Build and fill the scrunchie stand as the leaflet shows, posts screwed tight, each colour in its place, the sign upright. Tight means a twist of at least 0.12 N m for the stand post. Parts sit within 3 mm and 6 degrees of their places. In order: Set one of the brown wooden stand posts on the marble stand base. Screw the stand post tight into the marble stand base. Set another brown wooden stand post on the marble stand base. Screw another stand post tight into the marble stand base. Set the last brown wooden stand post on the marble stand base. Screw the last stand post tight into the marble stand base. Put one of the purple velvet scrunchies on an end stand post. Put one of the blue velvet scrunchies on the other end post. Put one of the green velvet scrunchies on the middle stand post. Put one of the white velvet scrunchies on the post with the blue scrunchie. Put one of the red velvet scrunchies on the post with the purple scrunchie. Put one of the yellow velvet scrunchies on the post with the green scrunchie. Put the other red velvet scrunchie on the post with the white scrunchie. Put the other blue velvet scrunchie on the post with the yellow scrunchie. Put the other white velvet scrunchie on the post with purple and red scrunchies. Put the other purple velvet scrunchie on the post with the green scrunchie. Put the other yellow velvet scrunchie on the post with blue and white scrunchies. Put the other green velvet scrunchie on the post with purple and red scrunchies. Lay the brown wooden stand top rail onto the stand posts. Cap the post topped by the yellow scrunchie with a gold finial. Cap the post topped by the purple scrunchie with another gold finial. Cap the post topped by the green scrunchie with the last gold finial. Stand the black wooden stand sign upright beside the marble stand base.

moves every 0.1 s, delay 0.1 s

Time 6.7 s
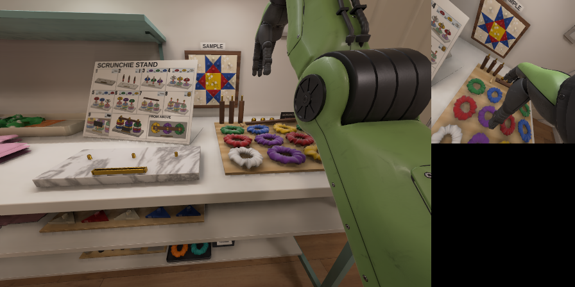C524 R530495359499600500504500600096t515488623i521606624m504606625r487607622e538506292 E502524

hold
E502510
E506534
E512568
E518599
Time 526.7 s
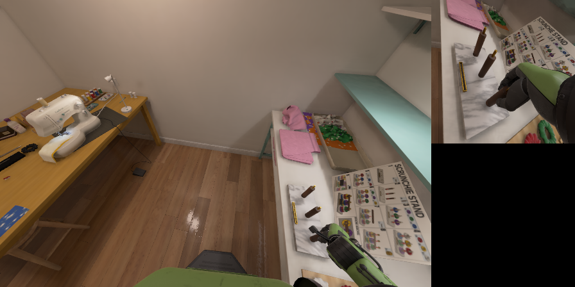C548 R612678278500600501586500550017t515531624i524563625m506562624r490543556e604602197 E505548

R500499500500518500500t502514496
R501499500500519500500
R500499500500519500500
R500500500500518500500t502513496i499493498m500497499
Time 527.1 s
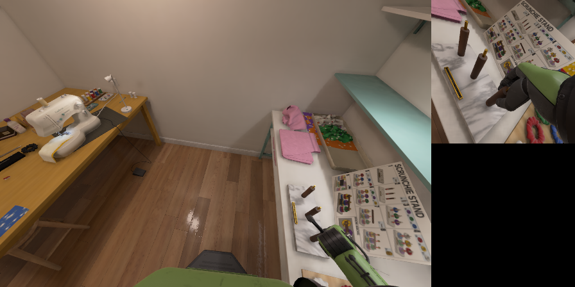C548 R612678278499600501597501525017t515531624i524563625m506561624r490543556e598610200 E505548

R500500500500518500500t502512496i499494498m500498499
R500500500500519500500
R500500500499519500500t502511497
R500500500499519500500t502512496
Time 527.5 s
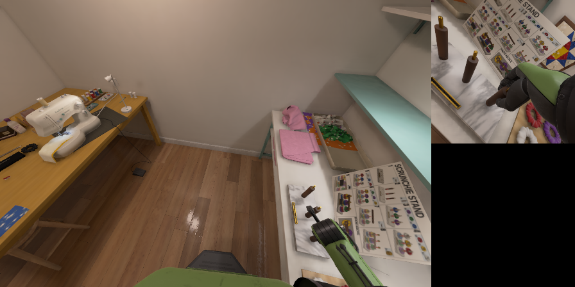C548 R613678278499600501600501498017t515531624i524563625m506562624r490543556e594616205 E505548

R500500499500519500500t502514496i498493498m500497499
R500500499500518499500t502515496
R500500499499518499500t502516495i498491498m500496499
R500500499499519499500
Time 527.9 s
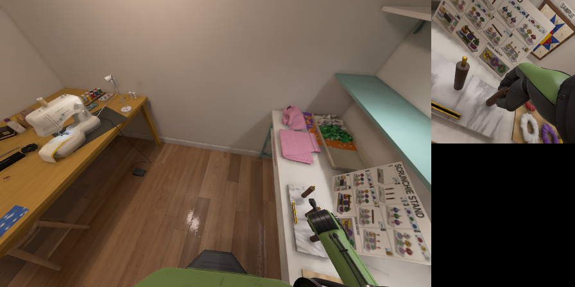C548 R613678278499600501596501471017t515531624i524563625m506561624r490543556e590621211 E505548

R500500499499517499500
R500499499500512499500t502514496i499492497m500497499
R500500499500507499500t502512497i499493498m500498500
Rt502511497i499494498
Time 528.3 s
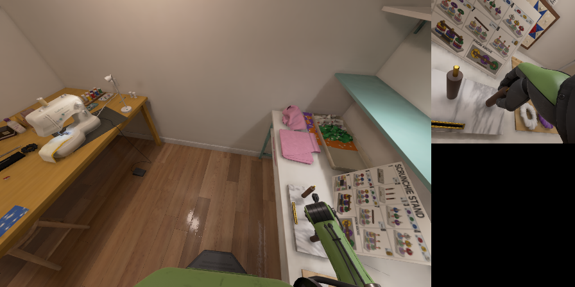C548 R613678278501600501587499451016t515531624i524563625m506561624r490543556e588623215 E505548

Rt502510497i498495498m500499499
Rt501509498m500499500
Rt501508498i499496499m500500499
Rt501504499i500498499m500500501
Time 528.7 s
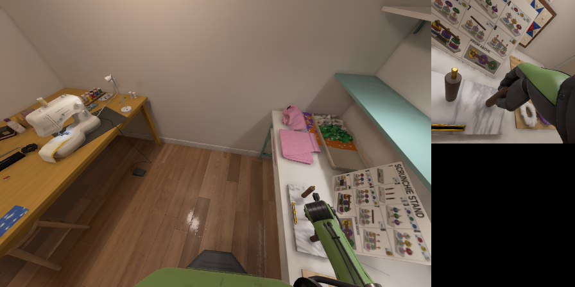C548 R613678278501600500586499450018t516529624i524564625m506562625r490543556e588623216 E505548

Rt500501500i501500500m500499500
Rt500499500i500501500m500501500
Rt500497500i500503500m500503500
Rt500497500i500504500m500505500
Rt500492500i500508500m500509500r500499502
Ri500508500m500509500r500499505
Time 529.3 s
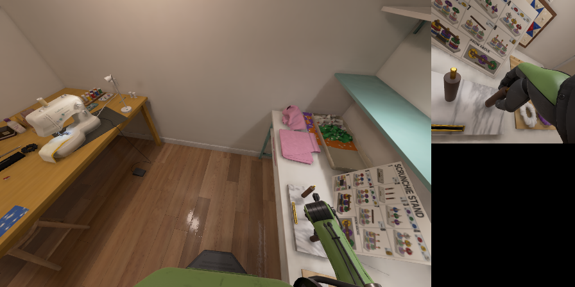C548 R613678278501600500586499450027t515525624i524568625m506567625r490543556e588623216 E505548

Rr500499506
Rr500499505
Rr500499505
R500499500500498500500r500499504
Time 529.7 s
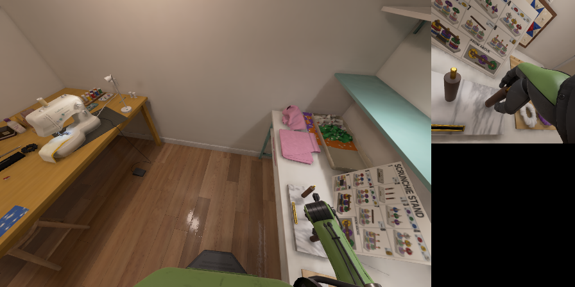C548 R613678278501600500587499450039t515520624i524574625m506573625r490541563e588623216 E505548

R500499500500495500500
R500500500500490501500
R500500500500484501500r500500501
R500500500500481501500
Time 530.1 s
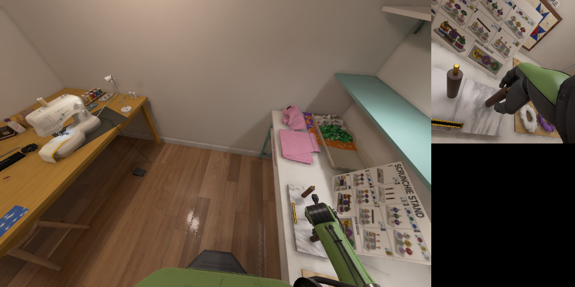C548 R613678277500600500593500463039t515520624i524574625m506573625r490540565e590621212 E505548

R500500500501480501500
R500500500501480501500
R500500500500480500500
R500500501500480500500
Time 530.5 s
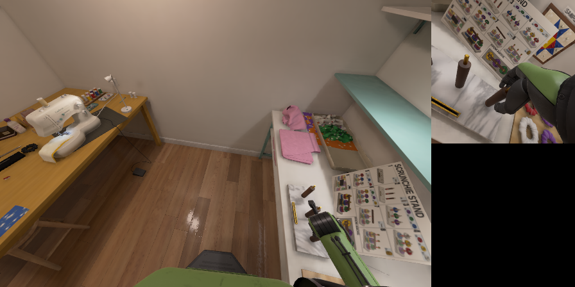C548 R613678278499600500600501492039t515520624i524574625m506573625r490540566e594616206 E505548

R499500501500480500500
R499500500501480500500
R500500500501480499500
R500500500500480499500
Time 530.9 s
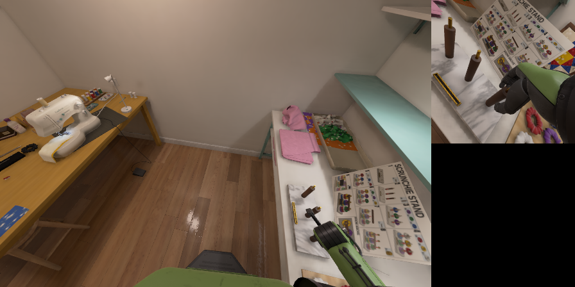C548 R613678278499600501598501521039t515520624i524574625m506573625r490540566e598610200 E505548

R499500500500480499500
R499500500501481500500
R499500500501481500500
R499500500500480500500
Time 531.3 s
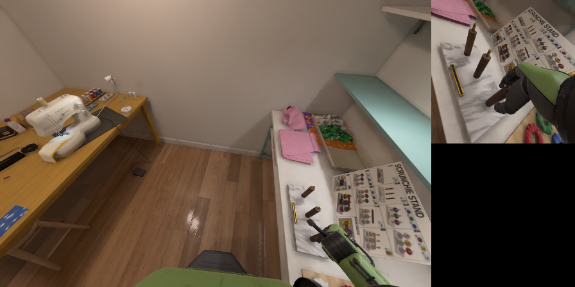C548 R612678278500600501587500549039t515520624i524574625m506573625r490540566e604601197 E505548

R500500500500480500500
R500501501500480500500
R500501501500480500500
R500500500500480500500
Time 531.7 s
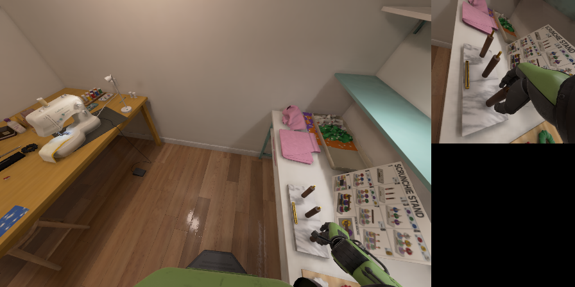C548 R612679278500600501569499572039t515520624i524574625m506573625r490540566e610593197 E505548

R500499500500480501500
R500500500500481501500
R500500500499480500500
R500500500499480500500
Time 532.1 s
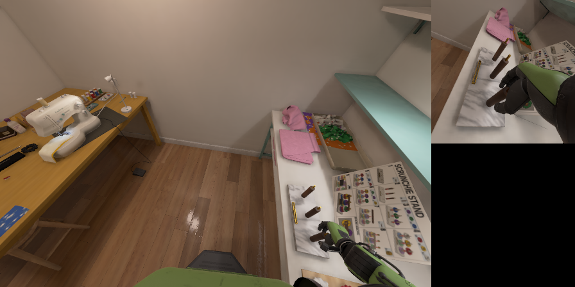C548 R612678278500600500545500589039t515520624i524574625m506573625r490540566e616584200 E505548

R500500500500480500500
R500500500500481501500
R500500500501481500500
R500500500501483500500
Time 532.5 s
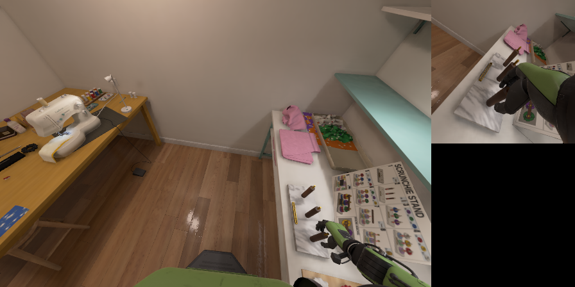C548 R612679278499600500517500598039t515520624i524574625m506573625r490540566e619578204 E505548

R500500499501487500500
R500499500501492500500
R500499501500496500500
R500500500
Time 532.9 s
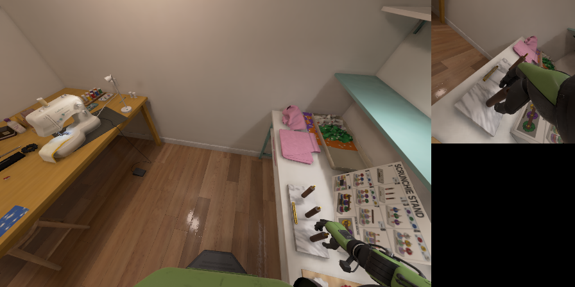C548 R612678278499600501504499600039t515520624i524574625m506573625r490540566e621576205 E505548

hold
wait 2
Rt500505500i500496500m500496500
R499499500500501500500t500511500i500488500m500489500
R500499500500504500500t500511498i499495499m500496499r500500499
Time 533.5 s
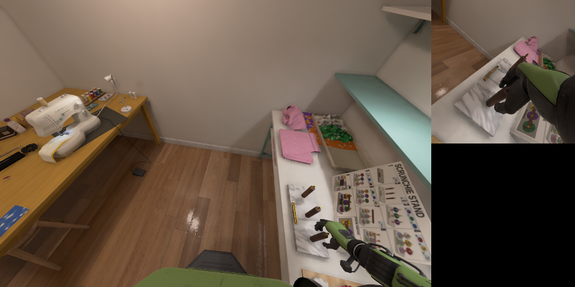C548 R612678278499600501504499600035t516522624i524572625m506571625r490540566e621575206 E505548

R500500500499507500500t500502500i499498500m500499500r500499500
R499500500499512500500t500501500i499499500m500499500r500499500
R499500500499517500500t501517495i499489498m500490497r500500499
R500500500500519500500t504534486i498481494m499482493r500500497
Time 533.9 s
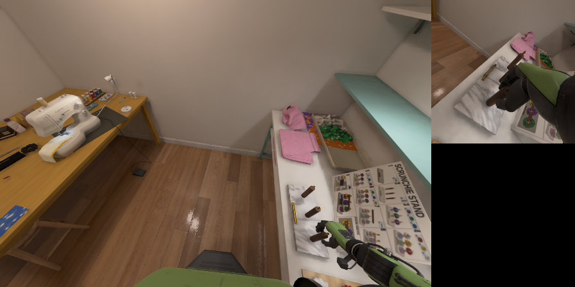C548 R612678278499600500517500599023t515528624i523566625m506567625r490540566e620577204 E505548

R500500500500519500500t505539480i497479492m499480491
R500499500500518500500t505535483i497482493m499484493r500500497
R500499500500518499500t504532485m500485494r500500497
R500499500500519499500t503529487i499484494m500487494
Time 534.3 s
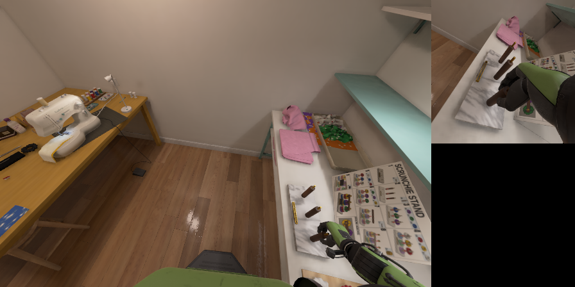C548 R612678278499600500543501590015t515533623i523563625m505562624r490540562e616583200 E505548

R500499500501519500500t503524490i499487496m501489496r500500497
R500499500501519500500t502520493i499489497m500492497r500501497
R500499500500518500500t502516495i498491498m500493498
R500499500500518500500t501513496i498493498m500495498r500501498
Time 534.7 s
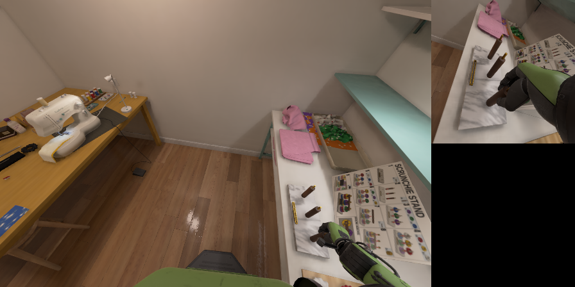C548 R612678278499600501567500574016t515532624i524563625m506562624r490541559e611592197 E505548

R500500500500519500500t501510497i498494498m500496498r500501498
R500500500500519500500t501508498i499495499m500498499
R500499500500518500500t501507498i499496499r500501499
R501499500499518500500t502510497i499494498m500496499r500501499
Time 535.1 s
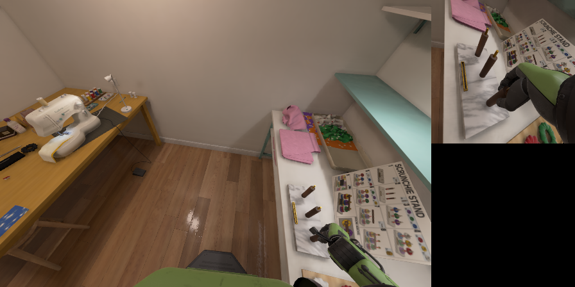C548 R612678278500600501584500553017t515531624i524563625m506563624r490542557e605600197 E505548

R501500500499519500500t502511497
R500500500500519501500t502513497i498493498m500495499
R500500499500519501500t502514496i498493498m500495498r500501500
R501500499499518500500i498492498
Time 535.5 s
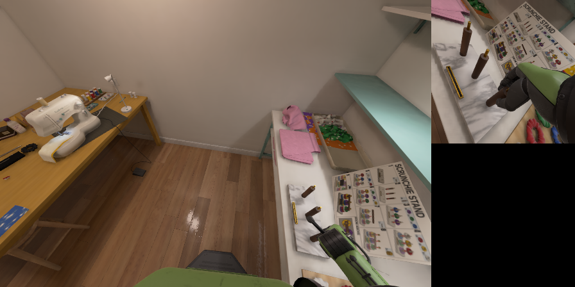C548 R612678278499600501596500528017t515531624i524563625m506562625r490543556e599609200 E505548

R501500500499518500500t501512496i499492498
R501500500500519500500t501512497i499493498m500496499
R501500499500519500500t501511497m500497499
R500500499500519500500i499494498
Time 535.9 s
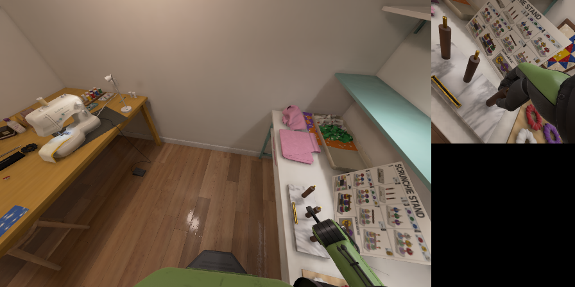C548 R613678278499600501600501501017t515531624i524563625m506562625r490543556e595615204 E505548

R500500499500519500500t501510497i499495498
R501500499499518500500m501498499
R501500500499518499500t501509498i499495499
R501500499500519499500t501511497
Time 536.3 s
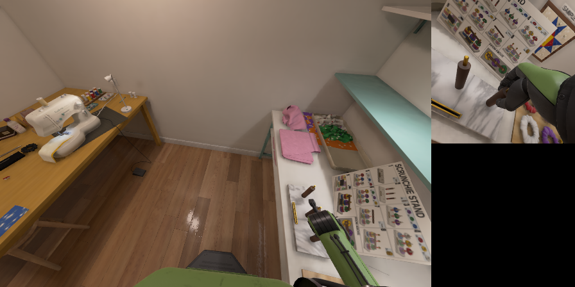C548 R613678278499600501597501474017t515530624i524563625m506562625r490543556e591620211 E505548

R500500499500518499500t502514496i499494499m500497499
R500500499499514499500t502513496
R501500500499510499500t502511497
Ri498495498m500498499
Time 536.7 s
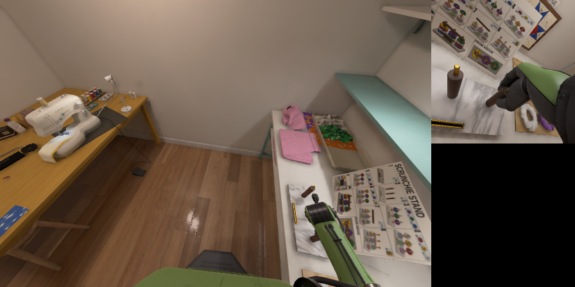C548 R613678278501600500588499452017t515530624i524562625m507562625r490543556e589623216 E505548

Rt503510498
R501500499500500500500t503509498
Rt503510498
Rt502509498i500496499
